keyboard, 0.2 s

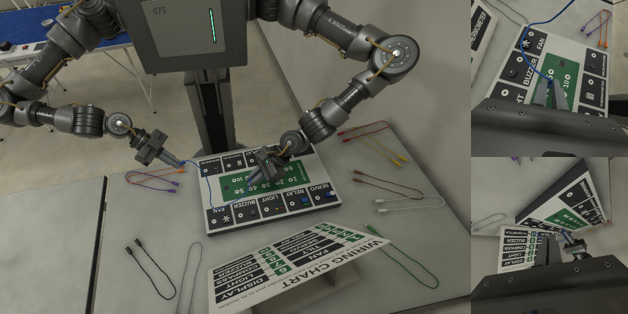R -237 662 440, 72 64 -27, 34 1 94, 2. L 4 731 406, -65 73 -21, -30 0 95, 11. Base. Camera 831, -5 82 57, 100 6 0

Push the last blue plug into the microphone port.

R> x2 L> f16 x11
